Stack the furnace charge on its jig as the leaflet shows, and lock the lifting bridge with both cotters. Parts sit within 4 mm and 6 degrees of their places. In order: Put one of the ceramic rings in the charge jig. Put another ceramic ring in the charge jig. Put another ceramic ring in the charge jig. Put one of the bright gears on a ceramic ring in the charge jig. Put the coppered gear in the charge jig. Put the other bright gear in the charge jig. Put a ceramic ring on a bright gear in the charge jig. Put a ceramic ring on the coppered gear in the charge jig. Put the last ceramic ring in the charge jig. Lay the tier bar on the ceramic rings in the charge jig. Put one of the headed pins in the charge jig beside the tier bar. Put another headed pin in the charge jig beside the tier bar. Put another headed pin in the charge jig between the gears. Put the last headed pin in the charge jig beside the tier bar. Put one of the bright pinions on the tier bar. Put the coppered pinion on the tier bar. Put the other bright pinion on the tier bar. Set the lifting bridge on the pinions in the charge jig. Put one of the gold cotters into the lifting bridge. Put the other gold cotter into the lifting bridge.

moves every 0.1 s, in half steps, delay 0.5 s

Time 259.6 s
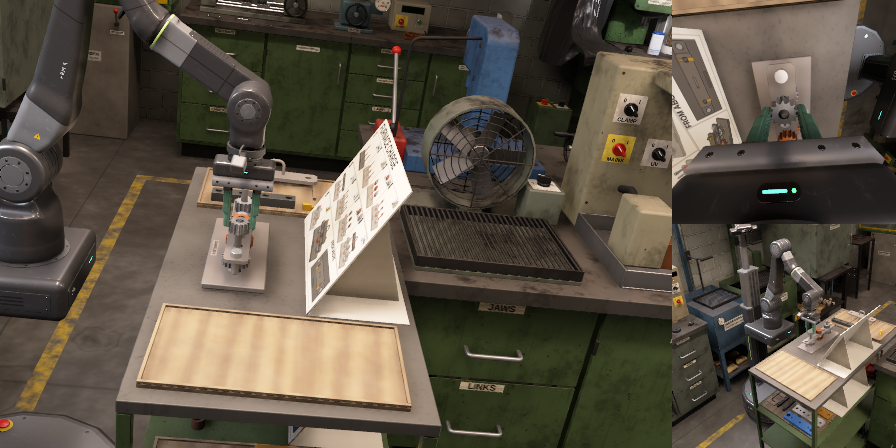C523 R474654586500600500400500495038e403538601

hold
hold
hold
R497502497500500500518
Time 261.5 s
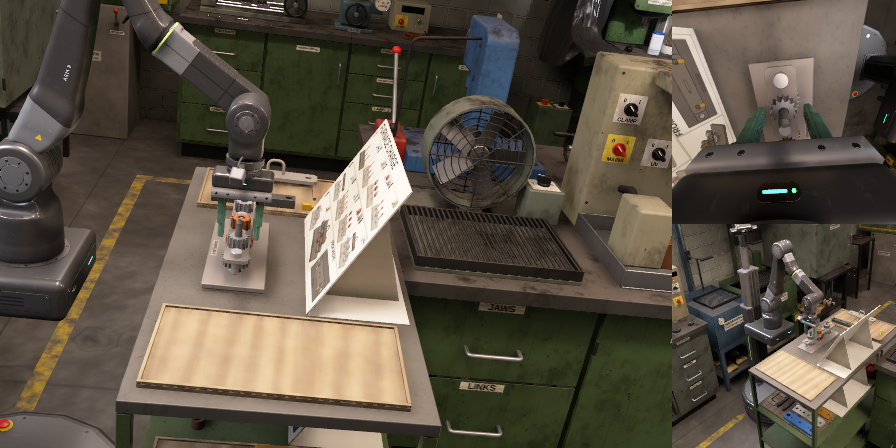C523 R474655586500600500400500495056e403538601

R500484506
R499492504
hold
hold
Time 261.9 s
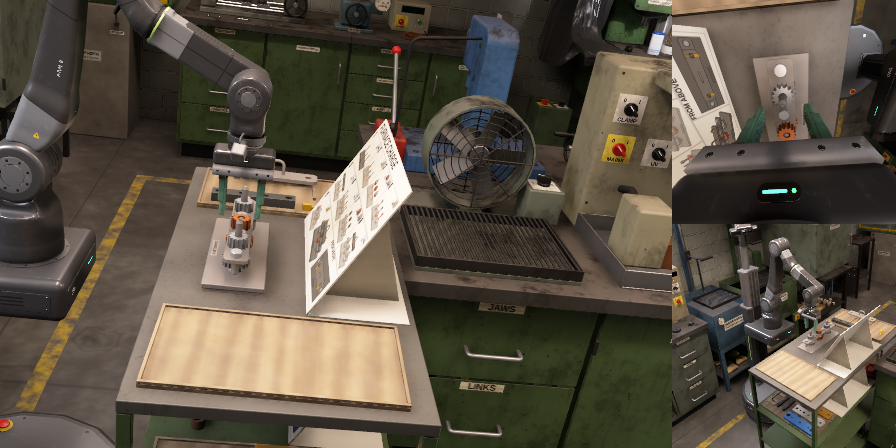C523 R473645588500600500400500495056e397536602

hold
R499500508500496500500
R501500520500492500500
R503498533500488500500
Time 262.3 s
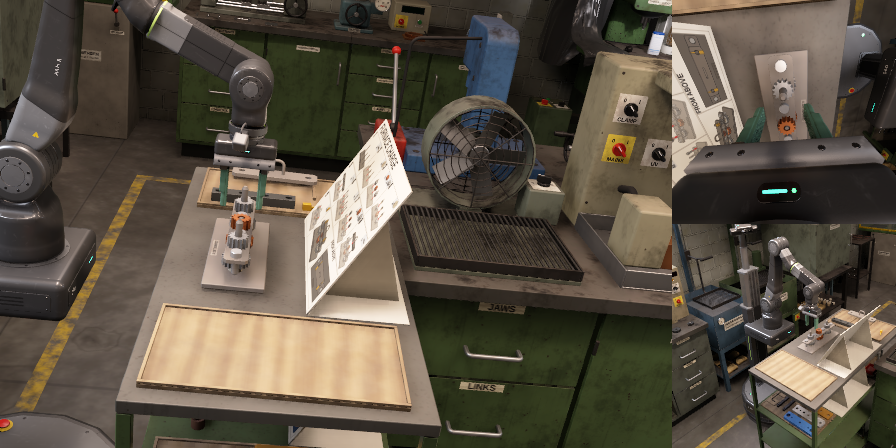C523 R474643589500600500400500495056e396536602

R503498544500482500500
R503498561500476500500
R504498576500472500506
R502498582501468498500
R501498584501466498500
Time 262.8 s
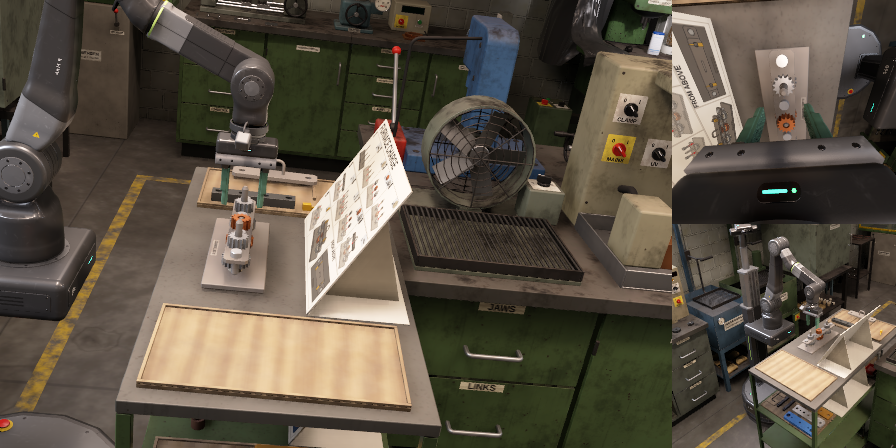C523 R474643593500600500401500490056e396536603

R499496583500466500500
R502498582502468501500
R502498582502468501500
R503496584500466500500
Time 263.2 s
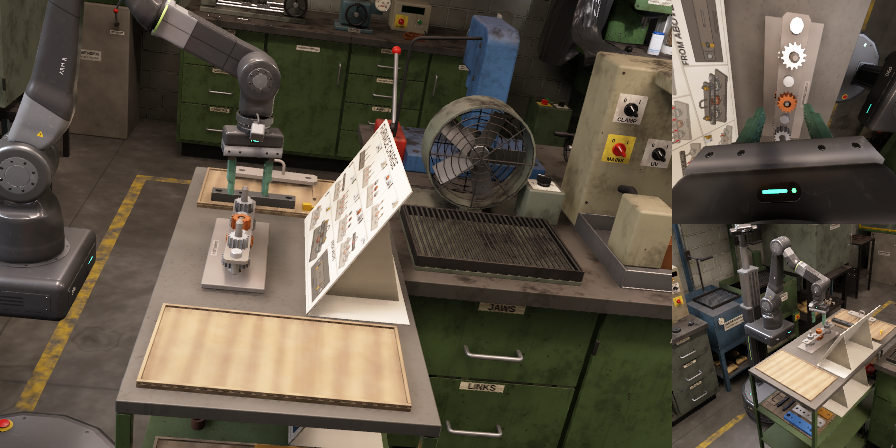C523 R475643608500600499405500469056e396536607

R505496585500466500500
R507498584502468501506
R509502586502468501500
R508508588502466501500
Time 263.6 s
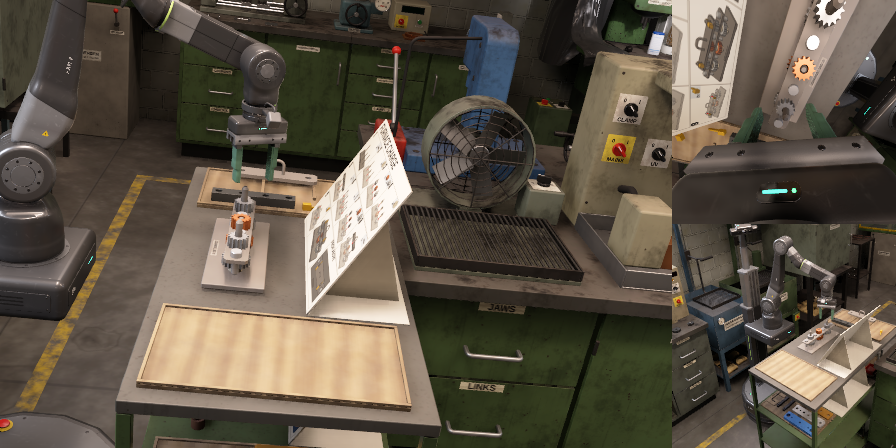C523 R476642626500600499416500446062e397537613

R506508592503466499500
R506508594501468498500
R505510596500468500500
R507512596502468501500
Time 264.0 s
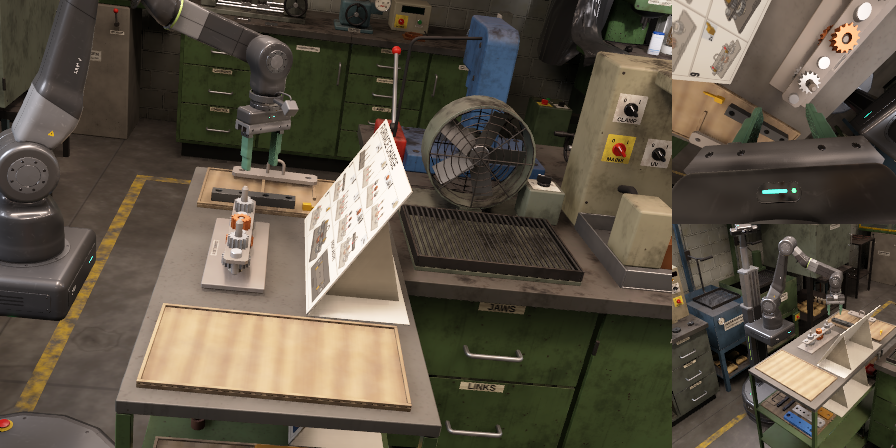C523 R478642645500600499432499427065e400539620

R508512595502466501500
R506512594500466500500
R504512593500468500500
R504514593503470499500
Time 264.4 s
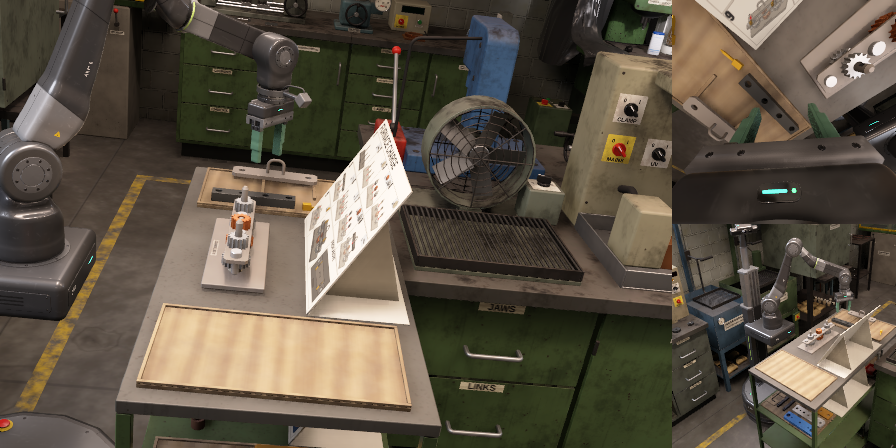C523 R479644666500600499453499412068e405543630

R506520588503472499500
R508528582502476501500
R507536573502480501500
R505542562501484498500
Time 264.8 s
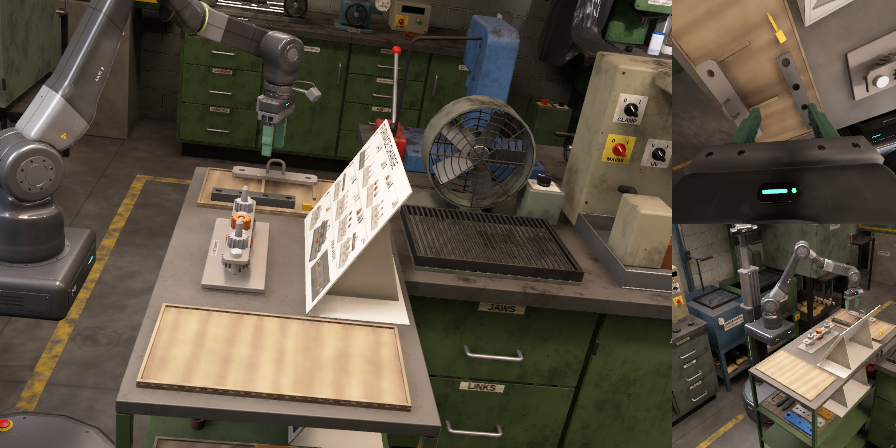C523 R481648688500600499477499403068e410550643

R502544546501490498500
R501546532502494501500
R498542516502496501500
R496536505
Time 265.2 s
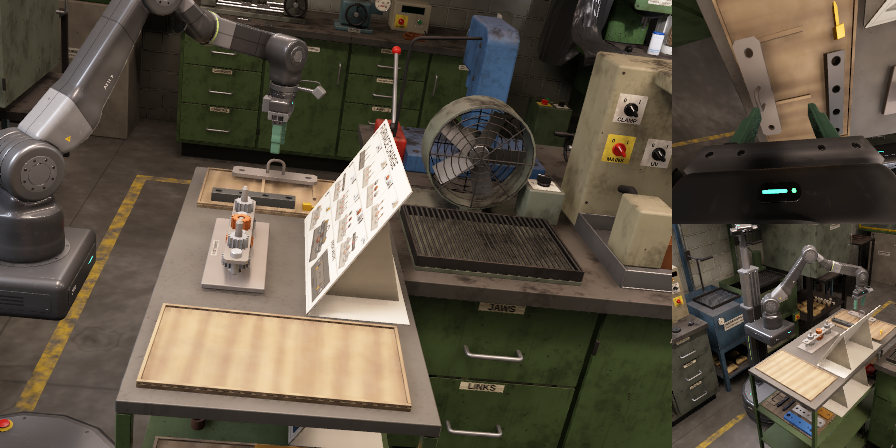C523 R483654706500600500495500400068e415559655

R494530498
R496524499
R499516497
R499508497
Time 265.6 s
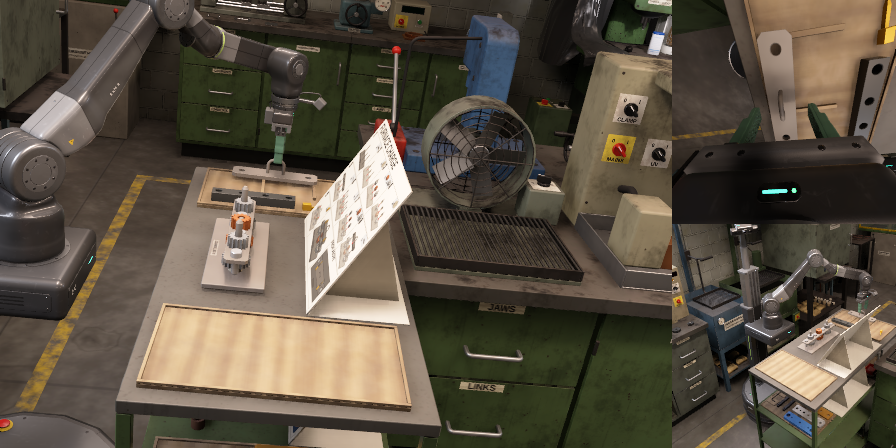C523 R484664714500600500501500400068e418567662

hold
hold
hold
hold
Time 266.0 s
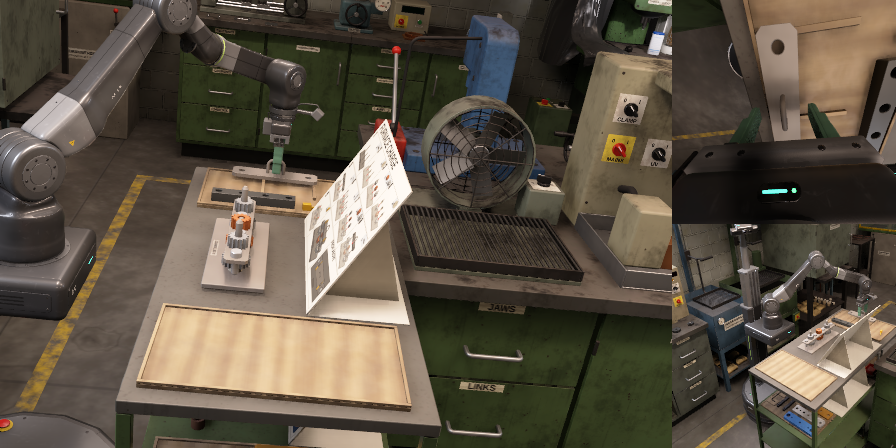C523 R484670714500600500501500400068e419568663

hold
R498498495
hold
R499496497
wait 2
R496502499
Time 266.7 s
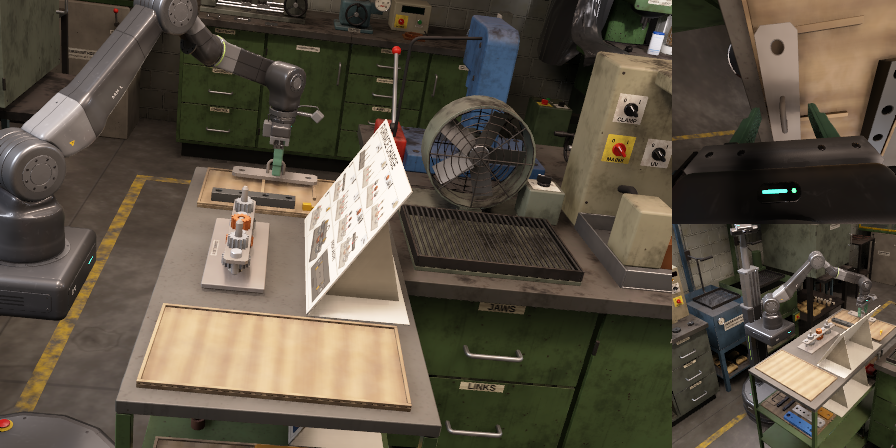C523 R483670714500600500501500400068e419568663

R496506499
R494510498
R494514498
R496514500
